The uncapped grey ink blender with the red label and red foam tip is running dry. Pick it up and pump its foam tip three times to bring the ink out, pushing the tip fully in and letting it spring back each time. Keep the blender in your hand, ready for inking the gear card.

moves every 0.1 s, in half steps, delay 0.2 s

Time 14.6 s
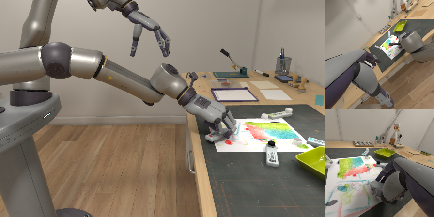C523 R547590402543589518564484425021t517531636i524570638m506568638r489528570 L488534457501600500402501518106t517512636i528385637m506384638r482384634

R498514500
R500524500
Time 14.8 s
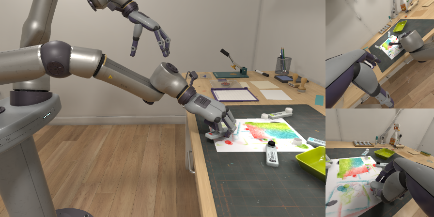C523 R547590402543589518564484425021t517531636i524570638m506568638r489528570 L488534457501600500402501518106t517512636i528385637m505384638r482384634

R500528502
R498524502
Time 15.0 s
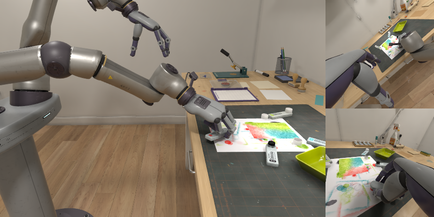C523 R547591401543589518564484425021t517531636i524570638m505568638r489528570 L488534457501600500402501518106t517512636i528385637m505384638r482384634

Rt502537485m500480490
R496512503
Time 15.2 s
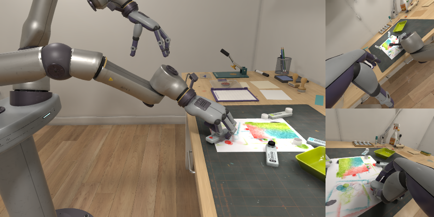C523 R548591401543588518564484424021t517531636i524570638m505568638r489528570 L488534457501600500402501518106t517512636i528385637m505384638r482384634

R496502503
R498496500
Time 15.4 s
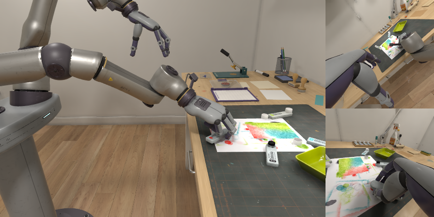C523 R547591401543588518564484425021t517531636i524570638m506568638r489528570 L488534457501600500402501518106t517512636i528385637m506384638r482384634

R500494500
R500502500
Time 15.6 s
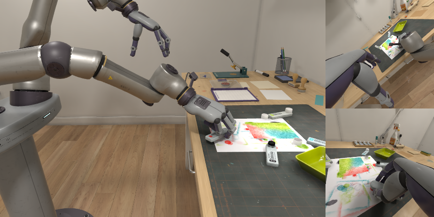C523 R547590402543589518564484425021t517531636i524570638m506568638r489528570 L488534457501600500402501518106t517512636i528385637m505384638r482384634

R500514500
R498522500
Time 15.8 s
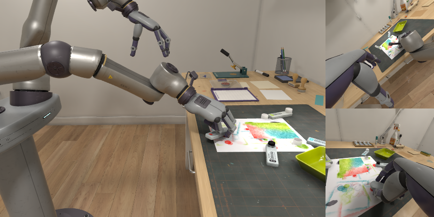C523 R547589402542589518564485425021t517531636i524570638m505568638r489528570 L488534457501600500402501518106t517512636i528385637m506384638r482384634

R498528500
R498526500
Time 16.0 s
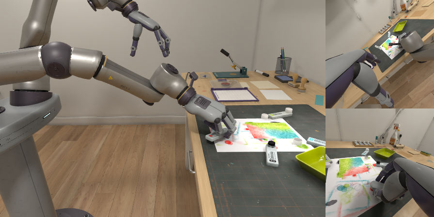C523 R547591401543589518564484425021t517531636i524570638m506568638r489528570 L488534457501600500402501518106t517512636i528385637m505384638r482384634

R498522502
R498512502
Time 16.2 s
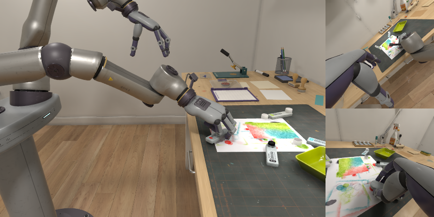C523 R547591401543588518564484424021t517531636i524570638m505568638r489528570 L488534457501600500402501518106t517512636i528385637m506384638r482384634

R498504502
R498496500
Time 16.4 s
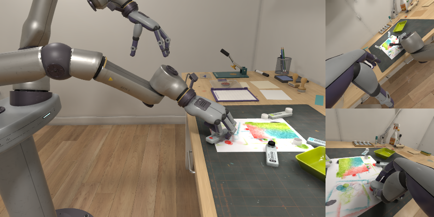C523 R547591401543588518564484425021t517531636i524570638m506568638r489528570 L488534457501600500402501518106t517512636i528385637m505384638r482384634

R498488500
R498478500
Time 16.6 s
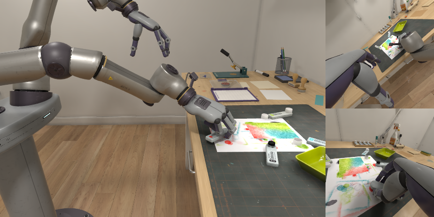C523 R547590402543589518564485425021t517531636i524570638m505568638r489528570 L488534457501600500402501518106t517512636i528385637m505384638r482384634

R500468500
R500468500
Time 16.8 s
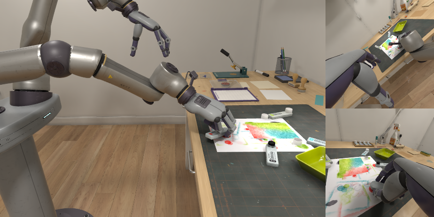C523 R547589402542589518564485425021t516531636i524569638m505568638r489528570 L488534457501600500402501518106t517512636i528385637m505384638r482384634

R500474500
R500484500
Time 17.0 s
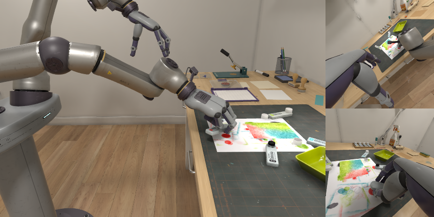C523 R547585401542589518564484425021t516531636i524569638m505568638r489528570 L488534457501600500402501518106t517512636i528385637m506384638r482384634

hold
hold
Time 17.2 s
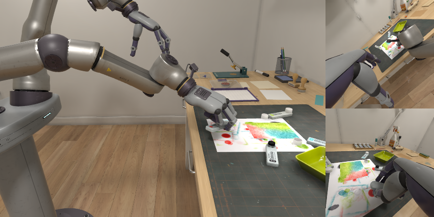C523 R547583401542589518564484425021t516531636i524569638m506568638r489528570 L488534457501600500402501518106t517512636i528385637m506384638r482384634

hold
hold
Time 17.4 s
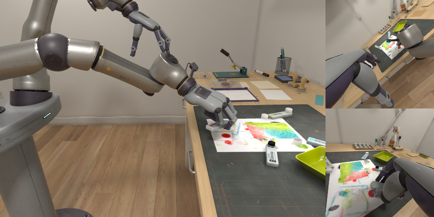C523 R547582401542589518564484425021t516531636i524569638m505568638r489528570 L488534457501600500402501518106t517512636i528385637m506384638r482384634

hold
hold
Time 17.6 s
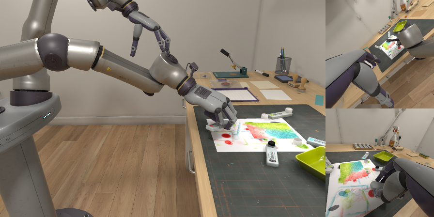C523 R547583401542589518564484425021t516531636i524569638m506568638r489528570 L488534457501600500402501518106t517512636i528385637m506384638r482384634

hold
hold
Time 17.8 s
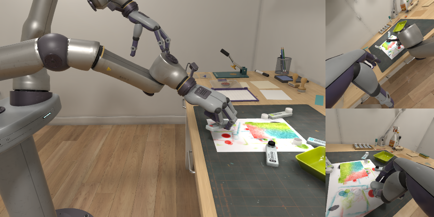C523 R547583401542589518564484425021t516531636i524569638m506568638r489528570 L488534457501600500402501518106t517512636i528385637m506384638r482384634

hold
hold
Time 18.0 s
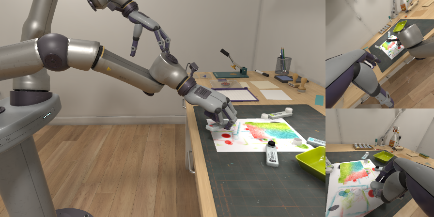C523 R547583401542589518564484425021t516531636i524569638m506568638r489528570 L488534457501600500402501518106t517512636i528385637m505384638r482384634

hold
hold
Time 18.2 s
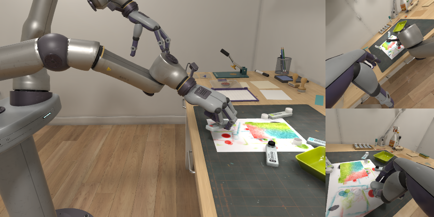C523 R547583401542589518564484425021t516531636i524569638m505568638r489528570 L488534457501600500402501518106t517512636i528385637m506384638r482384634

hold
hold
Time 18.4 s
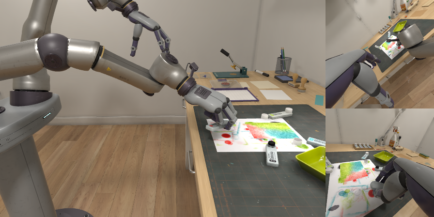C523 R547583401542589518564484425021t516531636i524569638m506568638r489528570 L488534457501600500402501518106t517512636i528385637m505384638r482384634

hold
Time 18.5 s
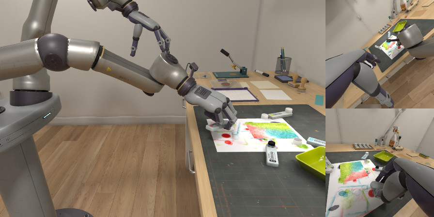C523 R547583401542589518564484425021t516531636i524569638m505568638r489528570 L488534457501600500402501518106t517512636i528385637m506384638r482384634

hold
hold
hold
hold
Rt502537485m500479489
hold
hold
hold
hold
hold
hold
hold
hold
hold
hold
hold
hold
hold
hold
hold
hold
hold
hold
hold
hold
hold
hold
hold
hold
hold
hold
hold
hold
hold
hold
Rt504538484m500479488
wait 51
Rt505538485
hold
hold
hold
hold
hold
hold
hold
hold
hold
hold
Rt502538484m500480489
hold
hold
hold
hold
hold
hold
hold
hold
hold
hold
hold
hold
hold
hold
hold
hold
hold
hold
hold
hold
hold
hold
hold
hold
hold
hold
hold
hold
hold
hold
hold
hold
Rt502538484m500481490
done
